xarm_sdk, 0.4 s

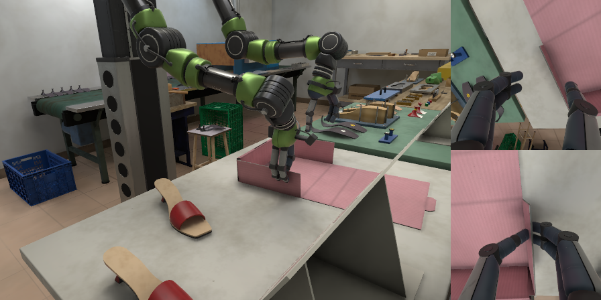R 598 -113 859, 0 0 -100, 2 -100 0, 0, tips 0 -1 141, 12 12 145, -12 12 145. L 600 202 942, 16 21 -96, -54 -80 -27, 72, tips 0 75 146, 12 -13 147, -12 -13 146. Base. Camera 924 -817 1213, -56 76 -34, 81 58 -4
right.set_servo_cartesian([598.2, -112.8, 859.4, 179.9, -0.3, 0.9])
right.set_gripper_position(0)
right.move_thumb(0.0, -1.1, 141.2)
right.move_index(11.5, 11.8, 145.1)
right.move_middle(-11.5, 11.5, 145.1)
left.set_servo_cartesian([600.4, 201.9, 942.3, -164.6, -0.8, -34.4])
left.set_gripper_position(482)
left.move_thumb(0.0, 75.4, 145.5)
left.move_index(11.5, -13.1, 146.6)
left.move_middle(-11.5, -13.3, 146.3)
base.move(0.0, 0.0, 0.0)

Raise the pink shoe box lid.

right.set_servo_cartesian([598.2, -112.8, 859.6, 180.0, -0.3, 0.9])
right.move_thumb(0.0, 20.0, 127.1)
right.move_index(11.5, -10.8, 133.5)
right.move_middle(-11.5, -11.4, 133.1)
left.set_servo_cartesian([614.0, 215.6, 946.9, -161.1, -0.4, -53.1])
left.set_gripper_position(480)
left.move_thumb(0.0, 74.3, 145.7)
left.move_index(11.5, -13.0, 146.6)
left.move_middle(-11.5, -13.2, 146.2)
